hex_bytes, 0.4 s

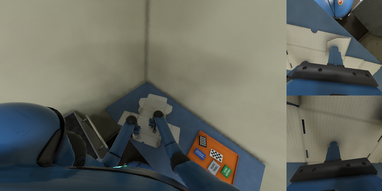R 83 878 370, -12 99 4, -99 -12 -2, 0. L -62 854 299, 8 100 -3, -94 8 32, 0. Base. Camera 893, 0 77 64, 100 0 0

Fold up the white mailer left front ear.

800800800800800800FF485479B7647977F3800FFF800800800
